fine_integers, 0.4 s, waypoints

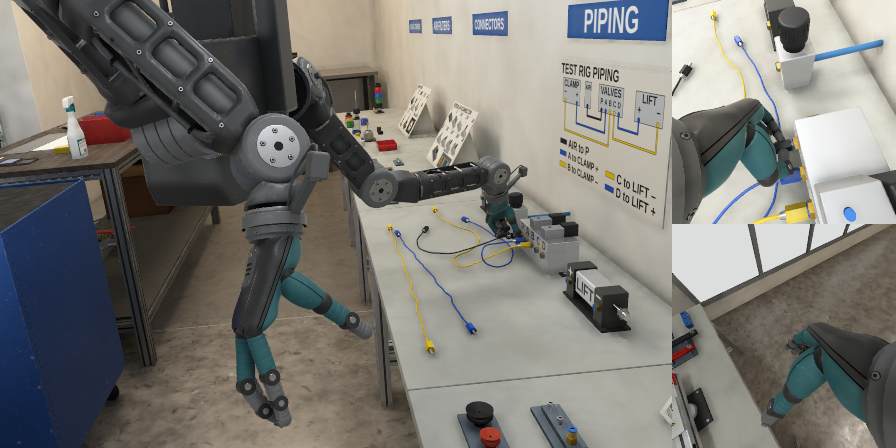R 321 -525 1131, 56 3 -83, -54 -74 -39, 96, tips 15 -12 123, 21 106 124, 4 106 125, -13 107 122. L 501 657 835, 47 -24 -85, 42 -78 46, 3, tips 16 -34 106, 18 -57 108, 7 -45 63, -11 -43 56. Base. Camera 501 -1008 1447, -29 91 -31, 96 27 -9
32097,-52491,113127,-26141,9852,-7909,9600,1496,-1195,12309,2112,10565,12424,395,10618,12530,-1255,10669,12163,50058,65665,83492,25922,7539,5631,261,1649,-3354,10628,1840,-5742,10766,669,-4489,6255,-1075,-4324,5598,0,0,0

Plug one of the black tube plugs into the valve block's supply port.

32311,-52397,113155,-26124,9840,-7929,9600,1493,-1193,12310,2112,10562,12425,393,10616,12531,-1256,10666,12164,51355,66169,83912,25908,7511,5733,0,2176,-5193,9583,2242,-4033,9669,670,-4491,6247,-1075,-4277,5528,11,6,-14
